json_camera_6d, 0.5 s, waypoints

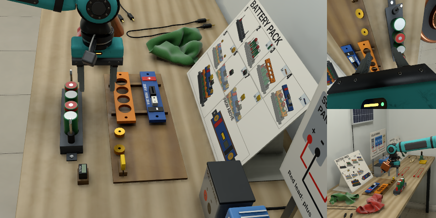R -157 -56 953, -11 75 65, -98 2 -19, 59. Camera 719, 11 -75 -65
{"arm": {"position": [-0.157, -0.056, 0.953], "rotation": [0.159, 0.664, -0.731, -0.981, 0.021, -0.194], "gripper": 0.059}}

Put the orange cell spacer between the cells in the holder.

{"arm": {"position": [-0.104, -0.049, 1.058], "rotation": [0.159, 0.664, -0.731, -0.981, 0.022, -0.194], "gripper": 0.062}}
